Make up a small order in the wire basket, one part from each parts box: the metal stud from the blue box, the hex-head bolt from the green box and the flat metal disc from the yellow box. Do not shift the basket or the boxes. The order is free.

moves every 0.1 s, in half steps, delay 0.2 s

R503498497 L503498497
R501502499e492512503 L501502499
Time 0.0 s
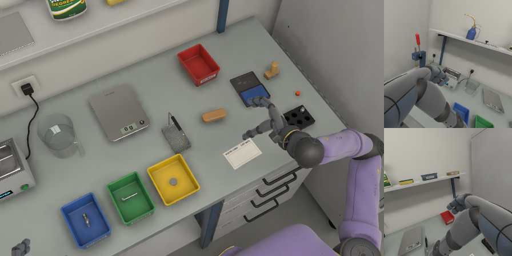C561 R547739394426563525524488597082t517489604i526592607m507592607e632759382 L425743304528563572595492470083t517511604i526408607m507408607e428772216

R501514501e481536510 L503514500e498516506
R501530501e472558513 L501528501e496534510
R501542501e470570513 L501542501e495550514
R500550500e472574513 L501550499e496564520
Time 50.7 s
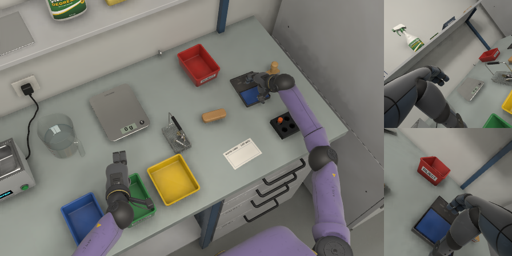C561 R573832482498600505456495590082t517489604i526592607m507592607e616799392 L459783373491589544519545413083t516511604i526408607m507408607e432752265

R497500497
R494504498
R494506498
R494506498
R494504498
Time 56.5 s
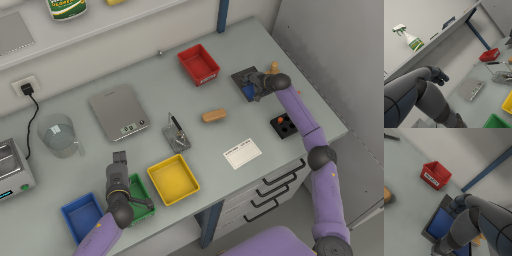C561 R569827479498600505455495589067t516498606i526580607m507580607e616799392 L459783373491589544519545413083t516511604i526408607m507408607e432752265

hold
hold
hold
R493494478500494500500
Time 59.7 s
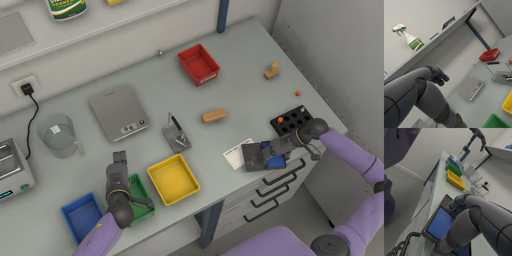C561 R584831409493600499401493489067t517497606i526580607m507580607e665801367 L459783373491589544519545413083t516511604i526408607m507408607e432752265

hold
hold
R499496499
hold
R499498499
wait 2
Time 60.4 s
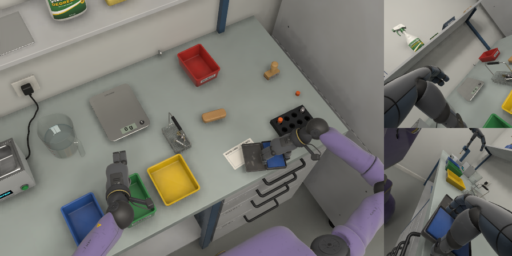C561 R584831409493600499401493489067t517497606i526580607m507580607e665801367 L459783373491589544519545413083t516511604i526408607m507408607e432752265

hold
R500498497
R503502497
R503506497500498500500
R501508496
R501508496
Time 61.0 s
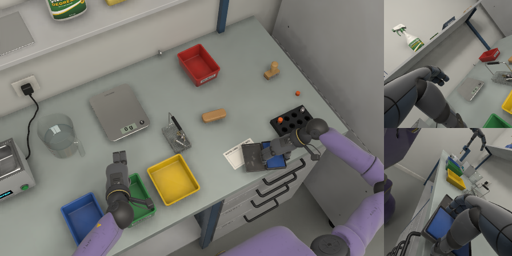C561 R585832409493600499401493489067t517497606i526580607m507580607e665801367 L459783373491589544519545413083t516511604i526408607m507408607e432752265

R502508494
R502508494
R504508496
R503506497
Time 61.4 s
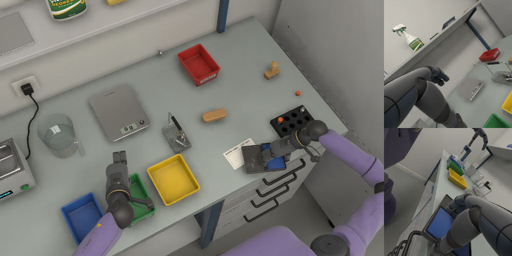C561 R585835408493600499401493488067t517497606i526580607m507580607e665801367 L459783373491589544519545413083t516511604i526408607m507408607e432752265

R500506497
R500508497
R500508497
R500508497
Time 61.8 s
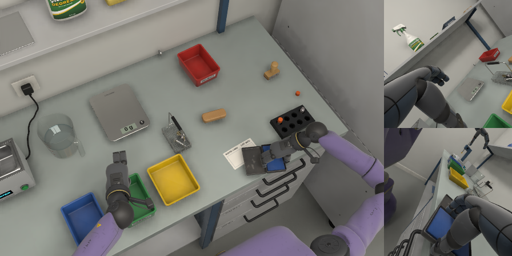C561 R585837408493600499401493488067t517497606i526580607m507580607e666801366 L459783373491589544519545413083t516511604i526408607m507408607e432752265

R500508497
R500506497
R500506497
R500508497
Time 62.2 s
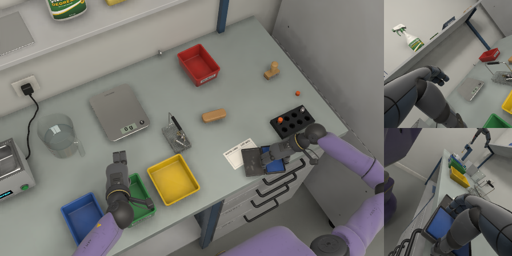C561 R585840408493600499401493488067t517497606i526580607m507580607e666801366 L459783373491589544519545413083t516511604i526408607m507408607e432752265

R500508497
R500508497
R500496497500500500500
R501494499
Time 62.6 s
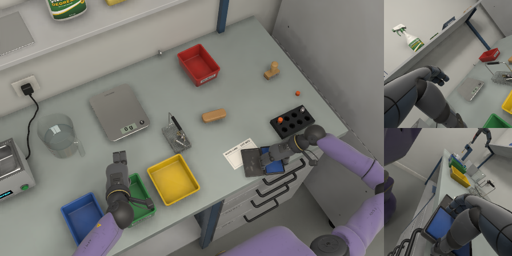C561 R585841408493600499401493488067t517497606i526580607m507580607e666802366 L459783373491589544519545413083t516511604i526408607m507408607e432752265

hold
hold
hold
hold
R500498497t501522501i500483498m500491499
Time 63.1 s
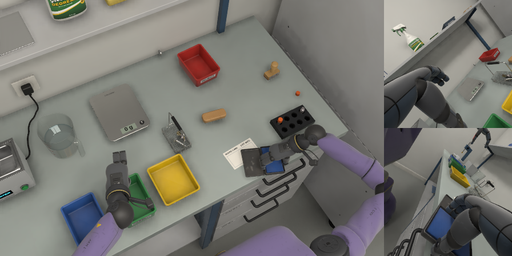C561 R585841408492600499401492488067t516497606i526580607m507580607e666802366 L459783373491589544519545413083t516511604i526408607m507408607e432752265

Rt501509501i500493500m500496500
Rt500499500i500501500m500501500
Rt500498500i500503500m500503500
R501496499t500496499i500505500m500505500
Rt500495499i500511500m500510500
R500496497m500510500
Ri500506500m500506500
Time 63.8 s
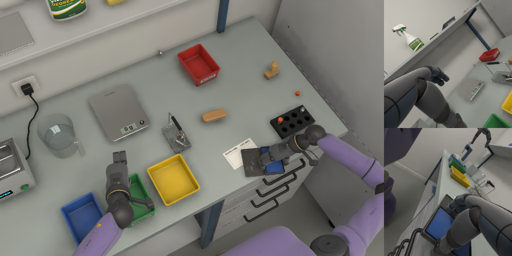C561 R585841408493600499401493488073t516494606i526583607m507583607e666802366 L459783373491589544519545413083t516511604i526408607m507408607e432752265

hold
Rt500499500
hold
hold
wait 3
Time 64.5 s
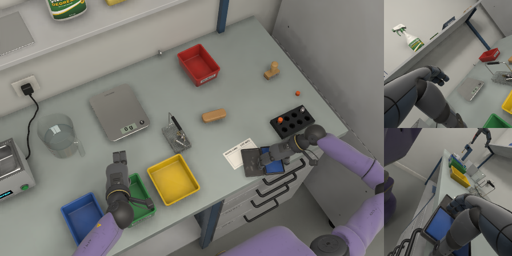C561 R585841408493600499401493488082t516489604i526592607m507592607e666802366 L459783373491589544519545413083t516511604i526408607m507408607e432752265

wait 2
R501490499
R501482499
R503468497
R503456497
R501452499
R503456500
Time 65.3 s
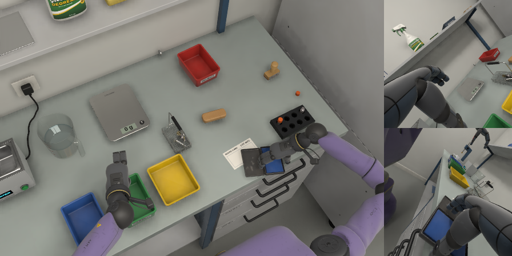C561 R585838408493600499401493488082t516489604i526592607m507592607e666801366 L459783373491589544519545413083t516511604i526408607m507408607e432752265

R503466500
R501478499
R500488497
hold
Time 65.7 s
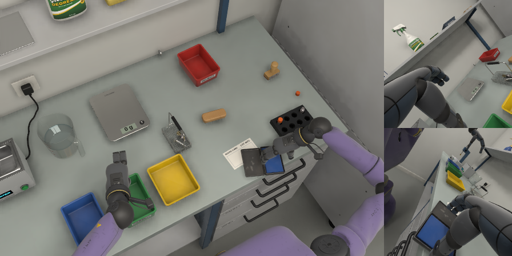C561 R586829408493600499401493488082t516489604i526592607m507592607e666800367 L459783373491589544519545413083t516511604i526408607m507408607e432752265

R500496497
hold
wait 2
Re492516506
hold
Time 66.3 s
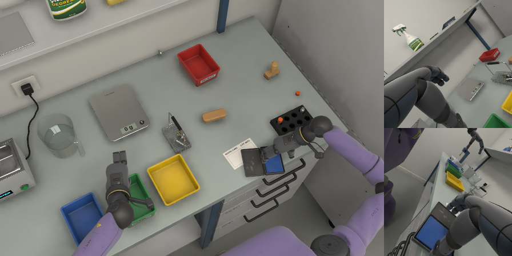C561 R586827408493600499401493488082t516489604i526592607m507592607e666800367 L459783373491589544519545413083t516511604i526408607m507408607e432752265

Re493520505
R500496497e488530508
Re489530506
Re486532507
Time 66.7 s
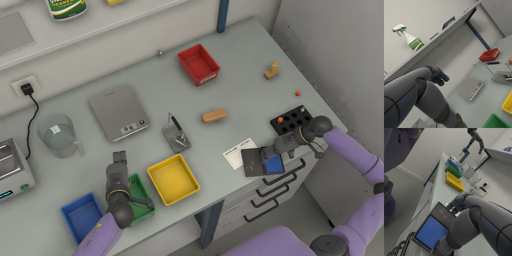C561 R586827409493600499401493488082t516489604i526592607m507592607e665802367 L459783373491589544519545413083t516511604i526408607m507408607e432752265

Re485534508
Re482536508
Re479540508
Rt500505502i500495500m500495500e478540507
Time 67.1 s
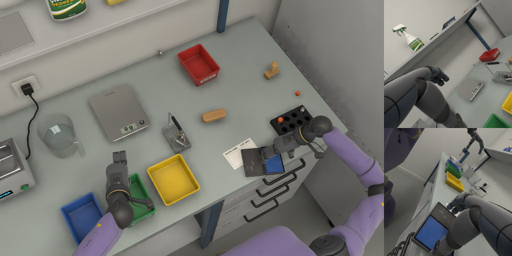C561 R586827408493600499401493488082t516489604i526592607m507592607e663809368 L459783373491589544519545413083t516511604i526408607m507408607e432752265

R505496494499502504500t500513502i500488500m500488500
R511494494499504510500t500512501
R518494492500506516500t500511500i500489500m500489500
R519494490498508520500t500508499i500489499m500489499e529500467
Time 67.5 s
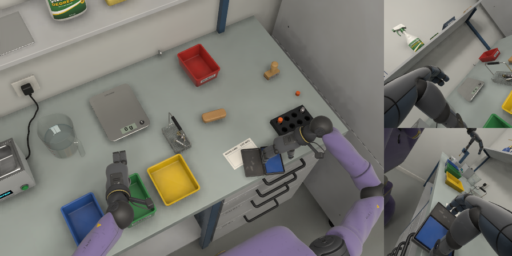C561 R586827408491600499401491489077t517494606i526587607m507587607e661815368 L459783373491589544519545413083t516511604i526408607m507408607e432752265

R519494490498508520500t500511500i500489500m500489500e525510466
R519496490500508521500t500506500i500489500m500489500e518520468
R519496490500508521500t500505500i500495500m500495500
R519496490500508521500t500503500i500496500m500496500
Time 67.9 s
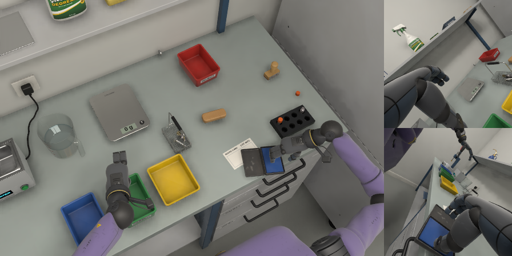C561 R590826407478597499403478494050t517507606i526573607m507573607e667815361 L459783373491589544519545413083t516511604i526408607m507408607e432752265

R518496489500508521500t500503500
R518498489500508521500t500501500
R516498490500508521500t500506499i500495499m500497499
R515500492500508521500t500501500i500500499m500500499
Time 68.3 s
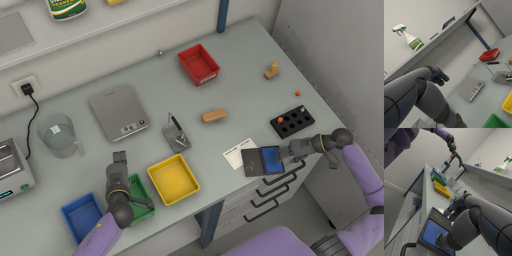C561 R594826406462592501408462501038t517513606i526567607m507567607e669825353 L459783373491589544519545413083t516511604i526408607m507408607e432752265

R515500492501508520500i500501500m500501500
R516500490501508520500t500499500
R515502489503508521500
R514504491503508521500
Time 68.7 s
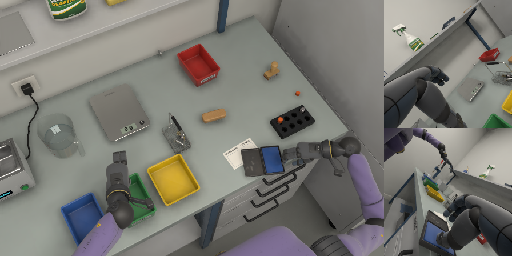C561 R597826404447585504415447506035t517515606i526565606m507565606e666836346 L459783373491589544519545413083t516511604i526408607m507408607e432752265

R511504491503508521500
R511504491503508521500
R511506491503508521500
R511506491504510520500
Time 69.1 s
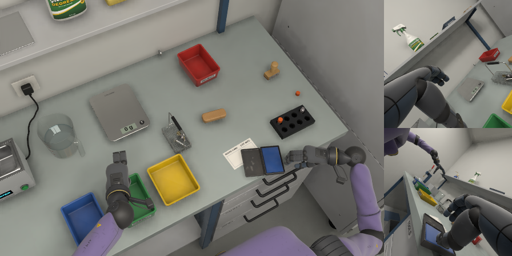C561 R600827403435575509425434510036t517515605i526566607m507566607e663845338 L459783373491589544519545413083t516511604i526408607m507408607e432752265

R508508491504510520500
R508508491506508521500
R508510491506508521500
R507510493504508520500
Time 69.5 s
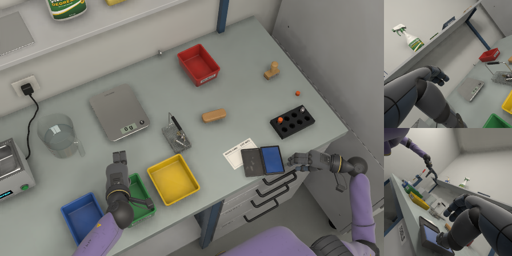C561 R602829401425564516438423513036t517515605i526566607m507566607e657853331 L459783373491589544519545413083t516511604i526408607m507408607e432752265

R505510491504508520500
R505512491506510521500
R505514491507510519500
R504514493507510519500
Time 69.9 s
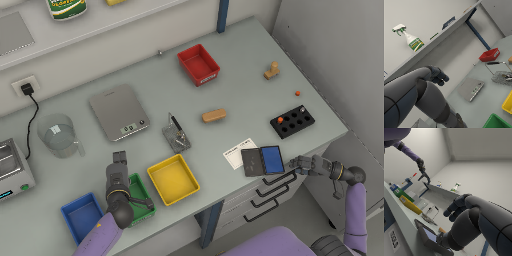C561 R603831400417551523451414514036t517515605i526566607m507566607e650860324 L459783373491589544519545413083t516511604i526408607m507408607e432752265

R502514491507510519500
R501514493507510519500
R501516493510508519500e462518480
R499518492510508519500e469514478
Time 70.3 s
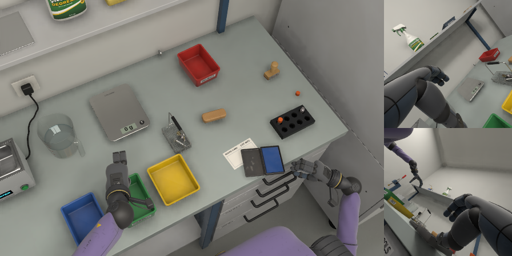C561 R604835399412536532466407512036t517515605i526566607m507566607e641865318 L459783373491589544519545413083t516511604i526408607m507408607e432752265

R499518492507510519500e466512478
R498518493508510518500e458514481
R495520493508510518500e454514486
R495522493508510518500
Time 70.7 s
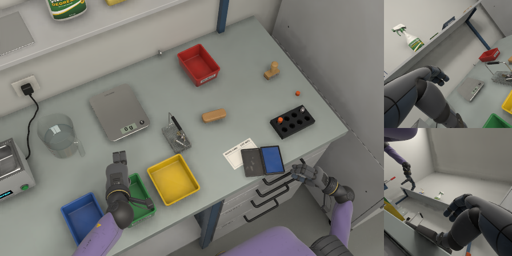C561 R604839398411521540481402508036t517515605i526566607m507566607e633869313 L459783373491589544519545413083t516511604i526408607m507408607e432752265

R498516493508508515500
R498512496506506511500
hold
R500500497
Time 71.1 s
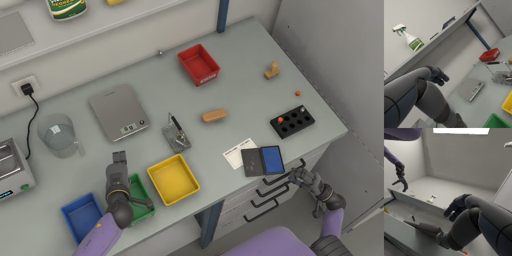C561 R603843397412506548494400503036t517515605i526566607m507566607e623871310 L459783373491589544519545413083t516511604i526408607m507408607e432752265

hold
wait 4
R503498500
hold
hold
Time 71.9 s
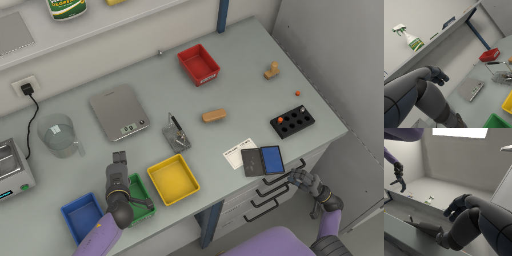C561 R603844397413504549497400502036t517515605i526566607m507566607e621872309 L459783373491589544519545413083t516511604i526408607m507408607e432752265

hold
R492500503
R484500510501502499500
R478500513500502497500
R478498513499502499500
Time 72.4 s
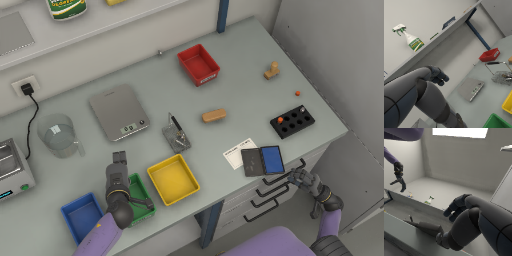C561 R602844397413504549497400502036t517515605i526566607m507566607e621872310 L459783373491589544519545413083t516511604i526408607m507408607e432752265

R481498513499502499500
R484500510
R486500507
R490498505499502499500
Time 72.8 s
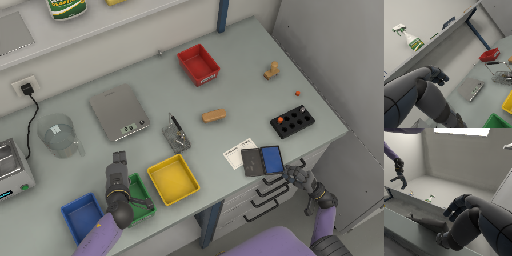C561 R597845401414505550495400503036t517515605i526566607m507566607e619872312 L459783373491589544519545413083t516511604i526408607m507408607e432752265

hold
R499498499
hold
R501498499t500505500i500495500m500495500
